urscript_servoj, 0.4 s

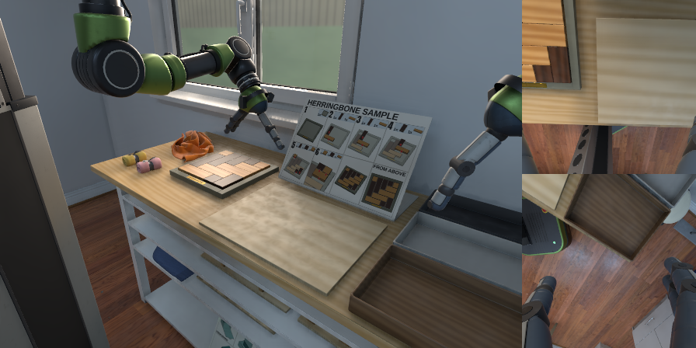R joints -13 60 15 9 -114 14, 659 -70 1072, 0 0 -100, 100 0 0, 126, tips 0 -75 146, 12 74 147, -12 74 147. L joints 54 -13 109 40 -99 90, 308 418 979, -1 1 -100, 75 -66 -1, 126, tips 0 103 127, 12 -102 129, -12 -102 129. Torso joints 835. Base. Camera 384 -430 1269, -6 91 -42, 100 6 -1
servoj([-0.2290, 1.0460, 0.2645, 0.1598, -1.9920, 0.2428]) # right
rq_move(0) # right
set_thumb([0.000, -0.075, 0.146]) # right
set_index([0.012, 0.074, 0.147]) # right
set_middle([-0.012, 0.074, 0.147]) # right
servoj([0.9457, -0.2249, 1.9088, 0.6930, -1.7203, 1.5628]) # left
rq_move(0) # left
set_thumb([0.000, 0.103, 0.127]) # left
set_index([0.012, -0.102, 0.129]) # left
set_middle([-0.012, -0.102, 0.129]) # left
set_torso([0.835])
set_base([0.000, 0.000, 0.0000])

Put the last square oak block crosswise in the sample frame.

servoj([-0.2290, 1.0477, 0.2611, 0.1598, -1.9901, 0.2424]) # right
servoj([0.9127, -0.2618, 1.9513, 0.7068, -1.7056, 1.5944]) # left
set_index([0.012, -0.103, 0.129]) # left
set_middle([-0.012, -0.103, 0.129]) # left
set_base([0.000, 0.000, -0.0004])
